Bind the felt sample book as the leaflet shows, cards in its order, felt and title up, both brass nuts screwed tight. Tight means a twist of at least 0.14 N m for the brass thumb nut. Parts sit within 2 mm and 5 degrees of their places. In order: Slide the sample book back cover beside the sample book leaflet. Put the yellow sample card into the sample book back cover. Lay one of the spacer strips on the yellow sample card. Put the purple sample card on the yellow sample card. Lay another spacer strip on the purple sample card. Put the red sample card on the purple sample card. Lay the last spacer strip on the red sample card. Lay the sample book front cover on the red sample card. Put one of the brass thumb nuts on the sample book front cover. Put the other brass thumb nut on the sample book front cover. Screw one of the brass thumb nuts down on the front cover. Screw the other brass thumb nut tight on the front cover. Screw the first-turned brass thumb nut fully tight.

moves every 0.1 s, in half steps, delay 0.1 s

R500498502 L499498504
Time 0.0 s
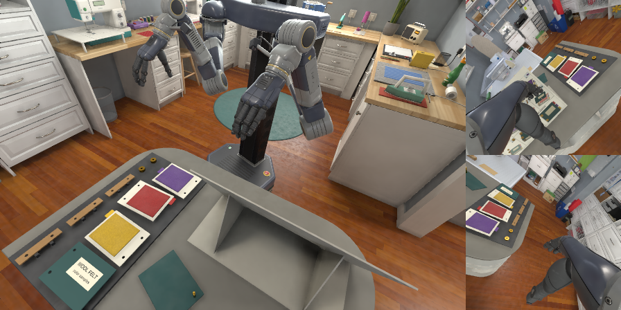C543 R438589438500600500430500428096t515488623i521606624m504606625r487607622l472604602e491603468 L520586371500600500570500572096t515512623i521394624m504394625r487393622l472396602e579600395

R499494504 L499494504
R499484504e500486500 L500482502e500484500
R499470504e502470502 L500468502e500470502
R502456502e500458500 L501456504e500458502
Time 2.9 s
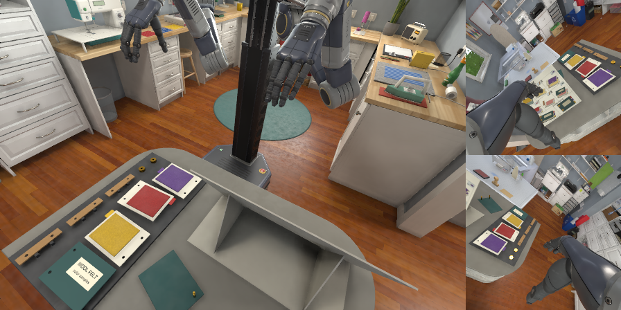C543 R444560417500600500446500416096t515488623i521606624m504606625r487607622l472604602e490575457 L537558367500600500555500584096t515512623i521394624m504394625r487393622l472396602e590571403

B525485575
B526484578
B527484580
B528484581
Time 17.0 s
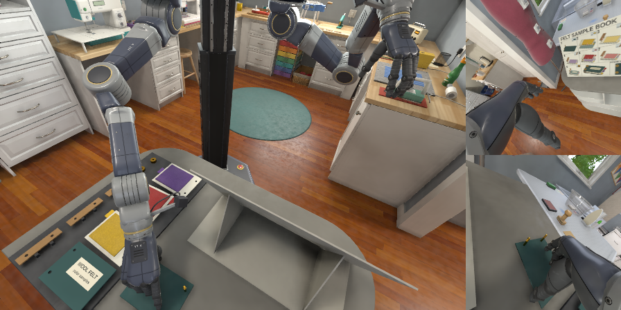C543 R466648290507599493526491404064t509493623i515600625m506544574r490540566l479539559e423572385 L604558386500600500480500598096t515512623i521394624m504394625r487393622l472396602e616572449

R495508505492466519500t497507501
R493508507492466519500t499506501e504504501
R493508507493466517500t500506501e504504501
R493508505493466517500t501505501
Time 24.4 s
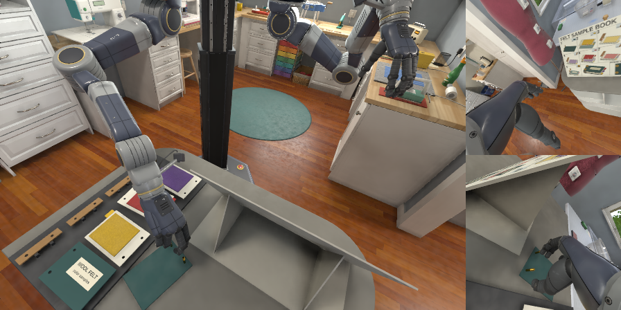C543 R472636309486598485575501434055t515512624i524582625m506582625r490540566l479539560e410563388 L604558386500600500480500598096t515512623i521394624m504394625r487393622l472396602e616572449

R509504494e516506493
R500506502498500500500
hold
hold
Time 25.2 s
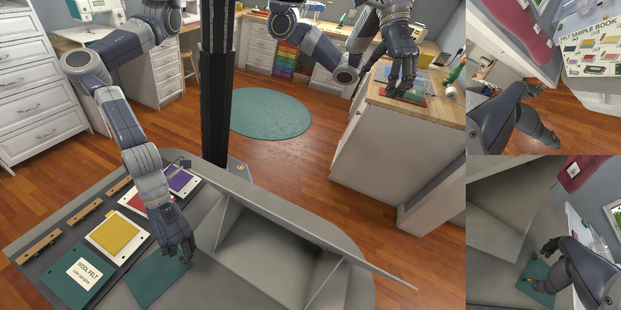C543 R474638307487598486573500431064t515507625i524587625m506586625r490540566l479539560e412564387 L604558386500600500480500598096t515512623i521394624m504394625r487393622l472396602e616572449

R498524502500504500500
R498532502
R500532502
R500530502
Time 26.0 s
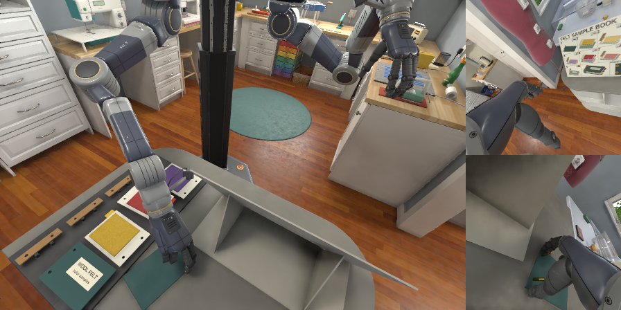C543 R474648307487598486571500429084t515497624i523596625m506597625r490540566l479539560e415570388 L604558386500600500480500598096t515512623i521394624m504394625r487393622l472396602e616572449

hold
Rt500508500i500491500m500492500
Rt500511500i500487500m500488500
Rt500511500i500487500m500488500
Rt501500500i500498500
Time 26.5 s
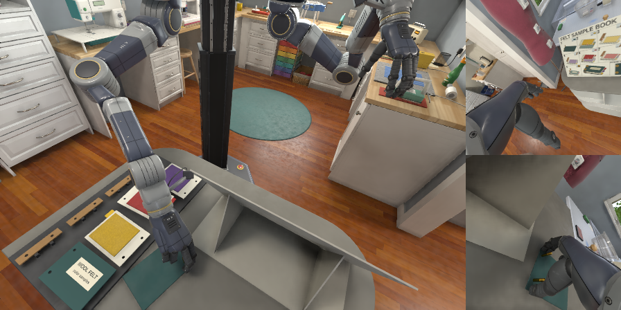C543 R474648307487598486571499429075t514501624i523592625m506588625r490540566l479539560e415570387 L604558386500600500480500598096t515512623i521394624m504394625r487393622l472396602e616572449

Rt501506501i500496501m500501500r500500499l500500499
Rt501512501i500493501m500499500r500500497l500500497
Rt501516501i500491501m500498500l501500497
R499500504r500500497
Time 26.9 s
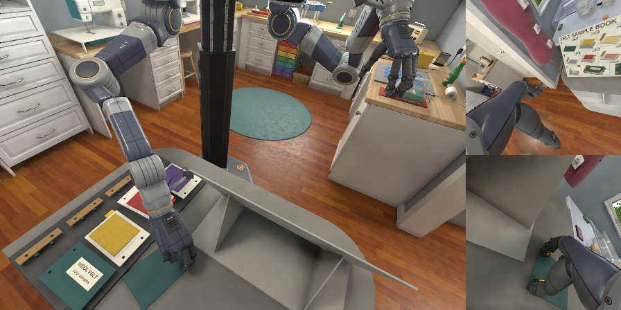C543 R474648307487598486571500429072t514502625i524593625m506585625r490540564l479539557e415570387 L604558386500600500480500598096t515512623i521394624m504394625r487393622l472396602e616572449

R497498506r500500497l501501497
hold
Rr500500497
R499498504r500500497l500500498
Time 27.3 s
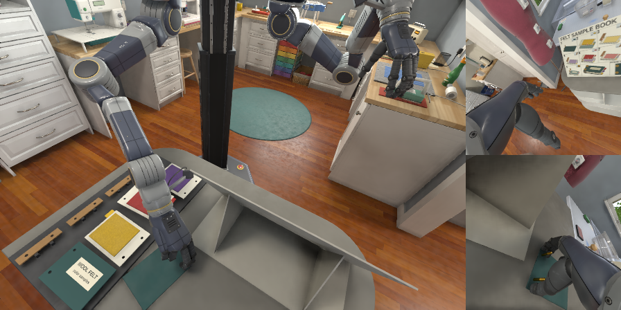C543 R474648307487598487571500429070t514504625i524595625m506584625r490540560l479540555e414570388 L604558386500600500480500598096t515512623i521394624m504394625r487393622l472396602e616572449

Re503492496
Rr500501498l500500498
hold
R500498502
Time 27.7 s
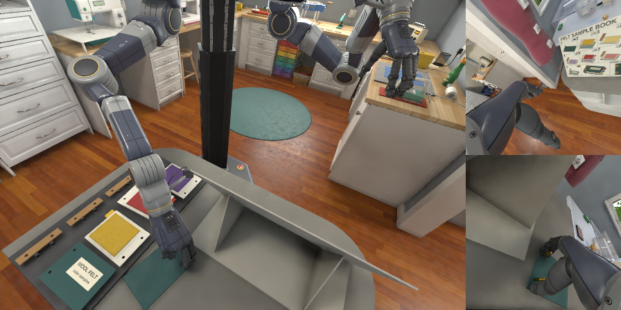C543 R474648308486598487571500429070t513504625i524594625m506584625r490541558l479540552e414568387 L604558386500600500480500598096t515512623i521394624m504394625r487393622l472396602e616572449

Rr499501499l500501499
R500496502
R500494502
Rr500501499l500501499
R500496502
R500496502
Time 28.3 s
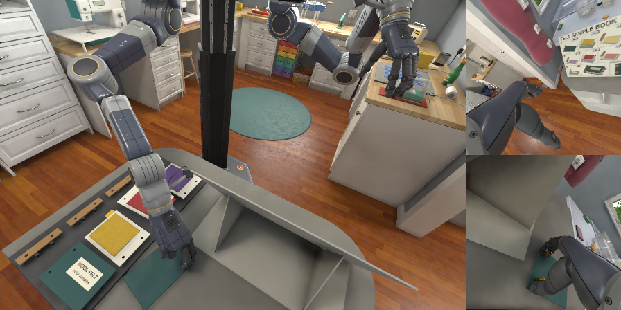C543 R474647308487598487571500429070t513504625i524594625m506584625r490542556l478541551e414568387 L604558386500600500480500598096t515512623i521394624m504394625r487393622l472396602e616572449

R500496502
hold
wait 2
R500500502
R500502502
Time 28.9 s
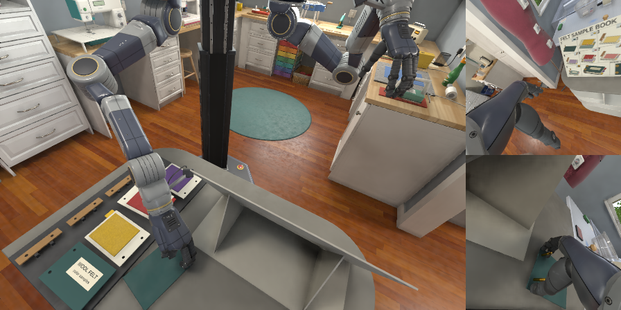C543 R474647308487598487571500429070t513504625i524594625m506584625r490542556l478542551e414568387 L604558386500600500480500598096t515512623i521394624m504394625r487393622l472396602e616572449

hold
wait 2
Rt502511500i499490501m500501500r500501500l500500501
Rt502504500i499495501m500506500r500499502l500500503
Rt502495500i499501500m500512500r500499505l501498506
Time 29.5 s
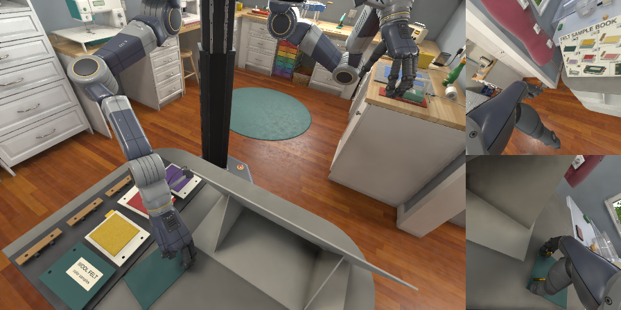C543 R474647308487598487571500429070t514504625i524595625m506584625r490543556l478542551e414568387 L604558386500600500480500598096t515512623i521394624m504394625r487393622l472396602e616572449

Rt501490499i500505500m500512500r500498509l501498507
Rt500490499r500499507l500499503
Rl500500502
Rt500499500r500500502l500500501
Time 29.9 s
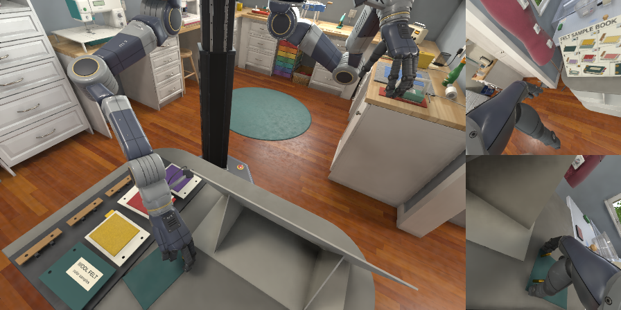C543 R474647308487598487571500429085t515497624i524597626m506597625r490540565l478540557e414568387 L604558386500600500480500598096t515512623i521394624m504394625r487393622l472396602e616572449

R500496502498496502500r500500501
R500494502498494502500
R498496500498494502500l501499501
hold
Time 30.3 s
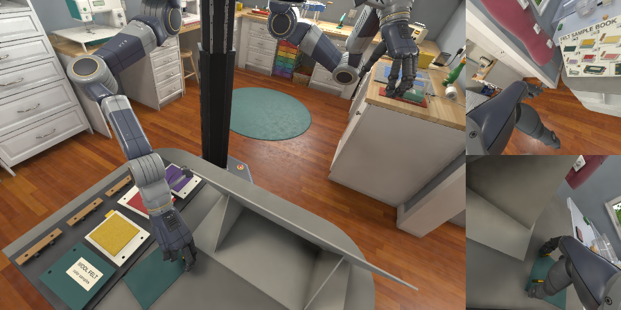C543 R474647307486598485573500432086t515497624i524598626m506597625r490540566l478540559e414568387 L604558386500600500480500598096t515512623i521394624m504394625r487393622l472396602e616572449

R500498502500498500500
hold
hold
Rt500504500i500496500m500496500
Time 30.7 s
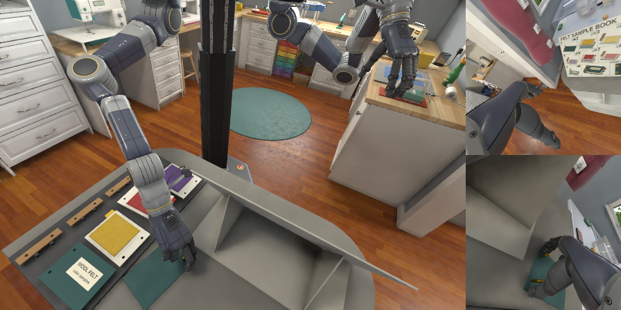C543 R474646307486598485574500433086t515497624i524598626m506597625r490540566l479539559e414568387 L604558386500600500480500598096t515512623i521394624m504394625r487393622l472396602e616572449

Rt500512500i500489500m500488500
Rt500512500i500489500m500488500
Rt500511500i500489500m500488500
Rt500504500i500496500m500495500
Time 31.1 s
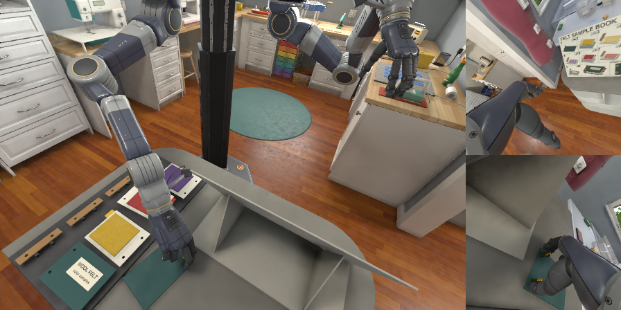C543 R474646307486598485574500433061t515509624i524585626m506584625r490540566l479539559e414568387 L604558386500600500480500598096t515512623i521394624m504394625r487393622l472396602e616572449

Rt500503500i500496500m500495500
Ri500499500m500499500
Rt500508500i499497500m500497500r500500498l500500498
Rt501513499i499494500m500495499r500500497
Rt501513499l501500497
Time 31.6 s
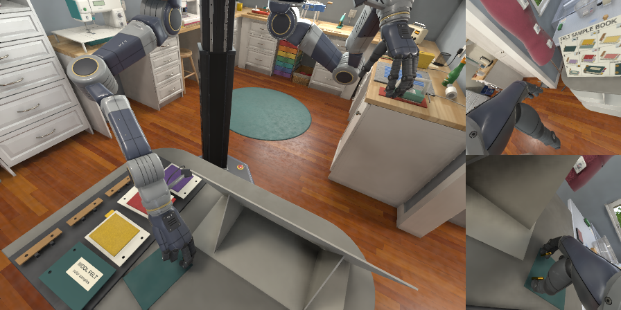C543 R474646307486598485574500433055t515512625i524583626m506580625r490540565l479539558e414568387 L604558386500600500480500598096t515512623i521394624m504394625r487393622l472396602e616572449

Rt501514498i499491499m500492498r500500497
Rt500511498i499492499m500491499r500500497l501501497
Rt499506499r500500497
Rt499499500i500501500m500502500r500500497l500500498
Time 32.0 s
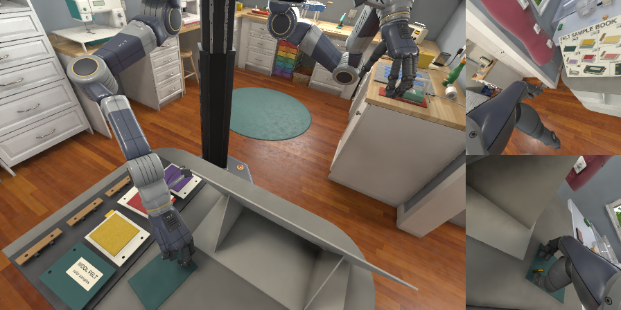C543 R474647307486598485574500433031t516526623i523573625m506571624r490540561l480540555e414568387 L604558386500600500480500598096t515512623i521394624m504394625r487393622l472396602e616572449

Rt499488502i501507501m501508502r500501504l500499504
Rm501508501
Rt500492501l500500504
Rm500502500r500500502
